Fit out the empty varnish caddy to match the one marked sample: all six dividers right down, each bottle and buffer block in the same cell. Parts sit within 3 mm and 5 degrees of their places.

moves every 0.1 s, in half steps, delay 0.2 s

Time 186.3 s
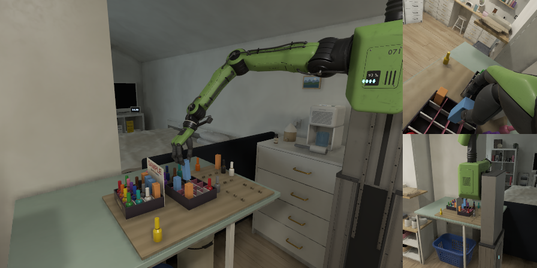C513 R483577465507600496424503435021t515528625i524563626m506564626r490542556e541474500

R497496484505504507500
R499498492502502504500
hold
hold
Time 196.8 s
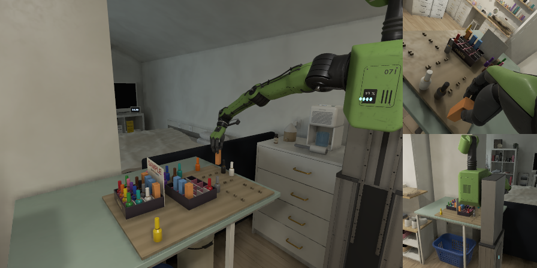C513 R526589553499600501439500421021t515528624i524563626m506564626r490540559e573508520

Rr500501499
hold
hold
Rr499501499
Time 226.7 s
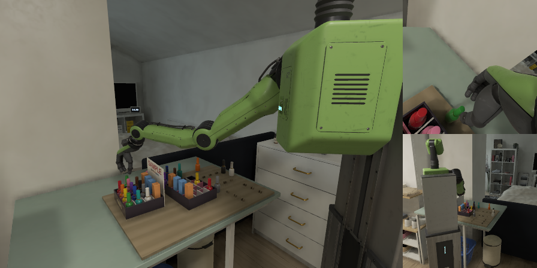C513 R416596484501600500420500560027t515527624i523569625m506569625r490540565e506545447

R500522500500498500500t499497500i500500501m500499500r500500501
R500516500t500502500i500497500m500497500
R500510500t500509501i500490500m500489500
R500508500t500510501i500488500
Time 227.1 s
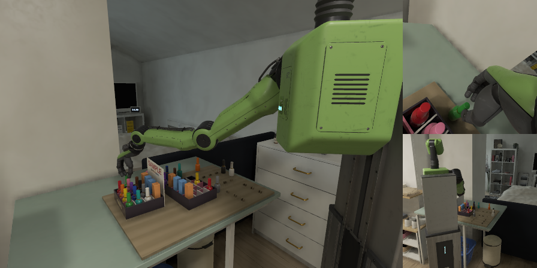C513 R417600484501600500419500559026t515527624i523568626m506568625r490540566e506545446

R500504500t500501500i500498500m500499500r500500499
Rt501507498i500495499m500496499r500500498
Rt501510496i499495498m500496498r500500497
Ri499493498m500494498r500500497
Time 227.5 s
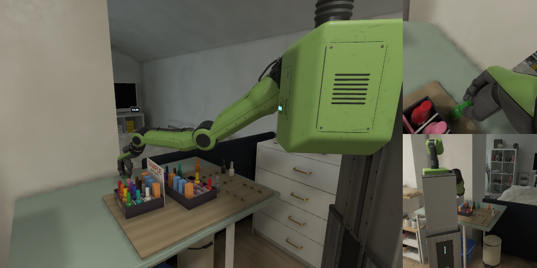C513 R417601484501600500419500559012t515534624i524560625m506561625r490540565e506545446

Rt500507498i499495499m500497499r500500497
Rr500500497
Rr500500497
Rt501506498r500500497
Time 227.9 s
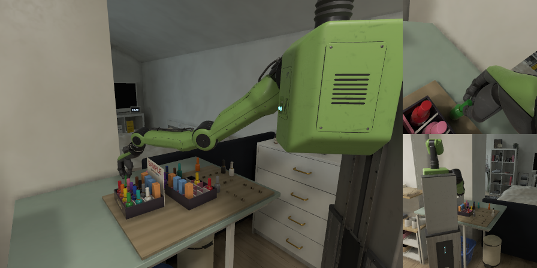C513 R417601484501600500419500559007t515537624i524559625m506558624r490540562e506545446

R500498500500502502500
R500488500498506504500r500501498
R502476500497510506500
R505456508497514510500
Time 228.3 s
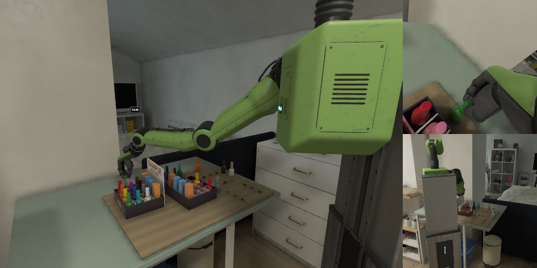C513 R416600484499600499421500561007t515536624i524559626m506558624r490540559e506545446

R510438519497518512500r500501499
R523426534499522512500
R538424550501526512500
R555438557501526506500r500501499
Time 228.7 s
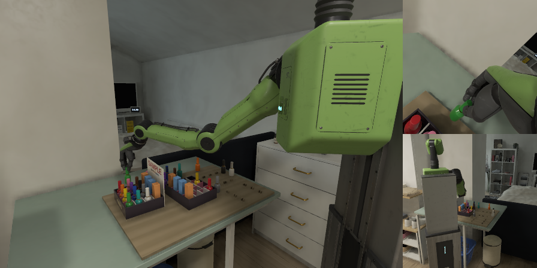C513 R420585490489599499432493573007t515536624i524559626m506558624r490542557e511548450

R569456556504526502500t501508498i499495498
R584472552504526498500t501509498i499494498m500497499
R592482544505526494500
R599486535505526492500t502510497i499494498m500496499
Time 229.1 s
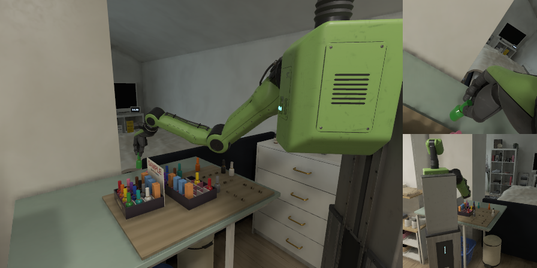C513 R434577500488599504446490583007t515537624i524558625m506558624r490543556e522551459

R602490523507524493500
R604496507507522491500
R603500491505522490500
R598504477503520490500
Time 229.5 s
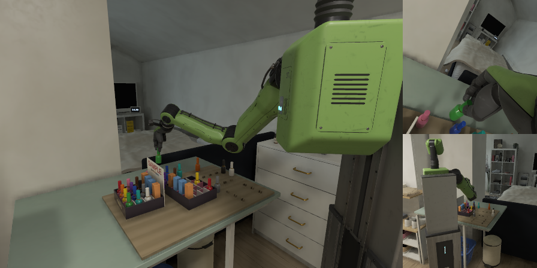C513 R459575505495599511463488592006t516537624i524558625m507558625r490543556e539554467

R595510468503518490500
R594518460501520492500
R590526456499520494500
R574534460494522497500
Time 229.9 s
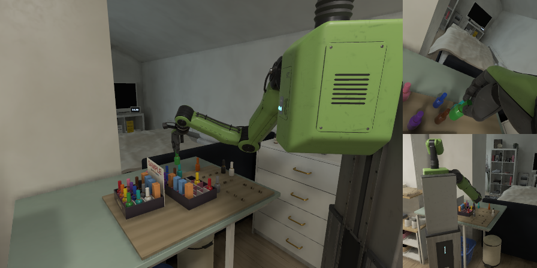C513 R480577498501599513477488597006t516537624i524558625m507558625r490543556e555555471

R551538470492526501500
R525536484492526503500
R508532495492522505500
R502524498493516505500
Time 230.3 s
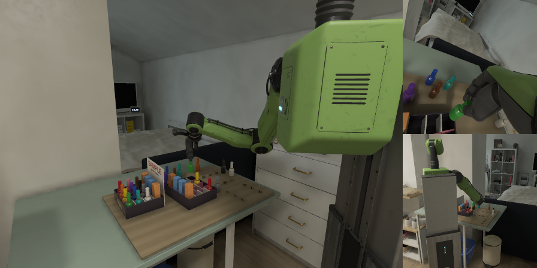C513 R489584493501600508493492599006t516537624i524558625m507558625r490543556e563557470

R500514500496510504500
R500506500
hold
R500500500500500500500
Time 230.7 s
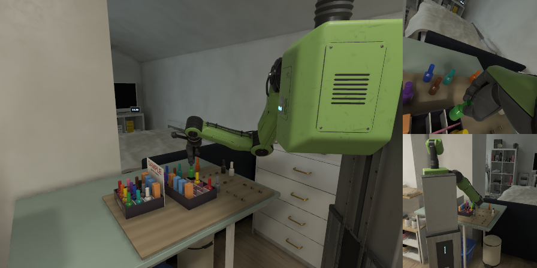C513 R490588493499600505502495600006t516537624i524558625m507558625r490543556e562558468

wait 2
R500502498
R498504498500498502500
R498512498500494502500
R500518500500492500500
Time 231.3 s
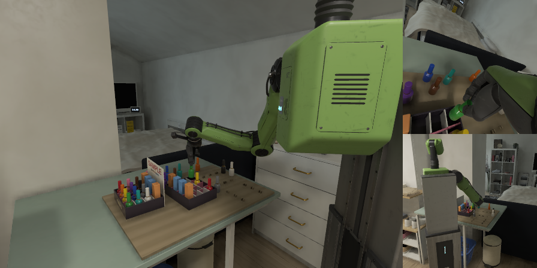C513 R489588493499600505502495600006t516537624i524558625m507558625r490543556e563558468

R500520500500492500500
R500520500500490500500
R500522500500490500500
R500522500500490500500
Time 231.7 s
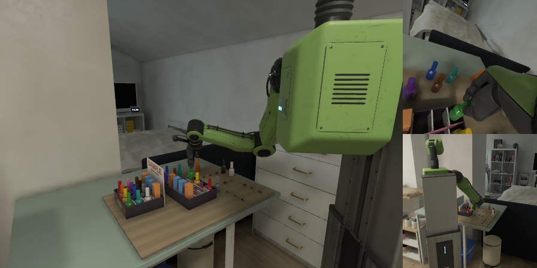C513 R489592493498600505496495600006t516537624i524558625m507558625r490543556e565559467

R500520498500492500500
R500516498500494500500
Rt501509497m499495498
R500502500500498500500
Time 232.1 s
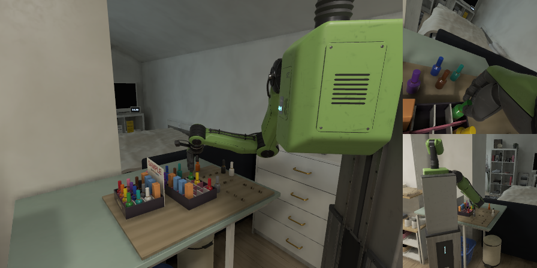C513 R489597493498600505489495599006t516537624i524558625m507558625r490543556e568559467

Rt501507498m500496498r500500499
Rt501505498i499495498m500498498
hold
R500498498t500506498m500498499
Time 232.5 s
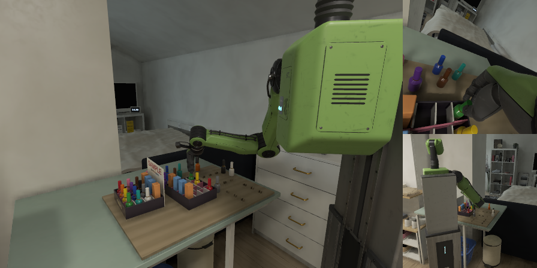C513 R489597493498600505488495599006t516537624i524558625m506557625r490543556e568559467

R502500496i499496499r500500501
R502502498500498500500
R500504498
R500502500500498500500
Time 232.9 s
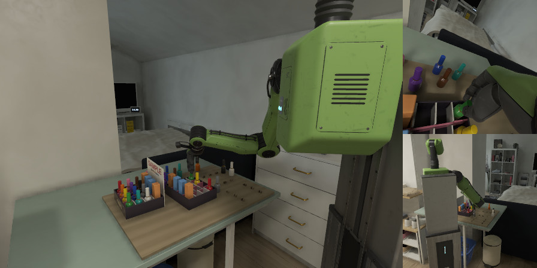C513 R490598492498600505487495599007t515536624i524558625m506558624r490543556e569559467

hold
hold
hold
hold
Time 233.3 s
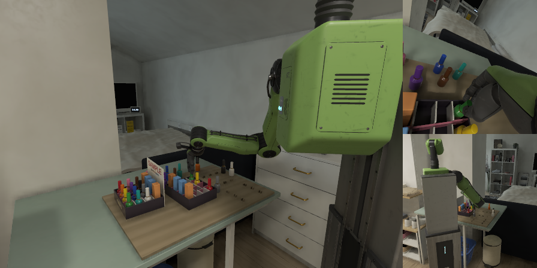C513 R490598492498600505486495599007t515536624i524558625m506558624r490543556e569559467

hold
R500500498
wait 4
R500502498500498500500
hold
hold
hold
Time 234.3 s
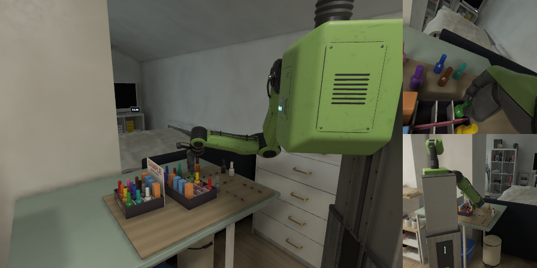C513 R490598492498600505485495599007t515536624i524558625m506558624r490543556e569559467

Rt501505499i499497499m500498500
Rt500502500i500499500m500499500
Rt500499500i500501500m500501500
Rt500498500i500502500m500502500
Rt500496500i500503500m500504500
Rt500495500i500504500m500505500
